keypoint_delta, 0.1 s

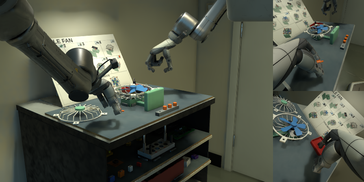R 96 233 1242, -1 100 0, -98 -1 22, 22, tips 15 24 122, 17 78 123, 7 47 80, -11 44 71. L -61 296 890, 46 89 5, 10 0 -99, 2, tips 18 -37 122, 19 -63 124, 7 -47 73, -11 -45 65. Camera 346, 0 25 97, 100 2 0

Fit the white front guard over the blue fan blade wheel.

R500500501505501498496500500t500500500i500500500m500500500r500500500 L550481516446521499447521490t500497499i501504498m500500500r500500500
